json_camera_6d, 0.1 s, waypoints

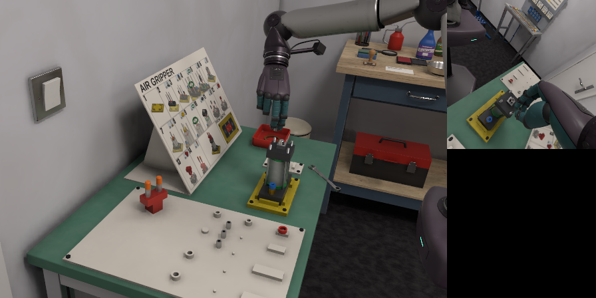R 129 -62 1032, -6 89 46, -7 45 -89, 0, tips 15 39 124, 24 55 125, 6 53 125, -10 43 56, -22 42 51. Base. Camera 588, 6 -89 -46
{"arm": {"position": [0.129, -0.062, 1.032], "rotation": [0.995, 0.091, -0.037, -0.074, 0.453, -0.888], "gripper": 0.000, "thumb": [0.015, 0.039, 0.124], "index": [0.024, 0.055, 0.125], "middle": [0.006, 0.053, 0.125], "ring": [-0.010, 0.043, 0.056], "little": [-0.022, 0.042, 0.051]}, "base": [0.000, 0.000, 0.000]}

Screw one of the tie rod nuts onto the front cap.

{"arm": {"position": [0.128, -0.045, 1.041], "rotation": [0.995, 0.096, -0.033, -0.073, 0.453, -0.888], "gripper": 0.000, "thumb": [0.016, 0.049, 0.121], "index": [0.022, 0.049, 0.123], "middle": [0.006, 0.050, 0.123], "ring": [-0.010, 0.043, 0.056], "little": [-0.021, 0.041, 0.052]}, "base": [0.000, 0.000, -0.001]}
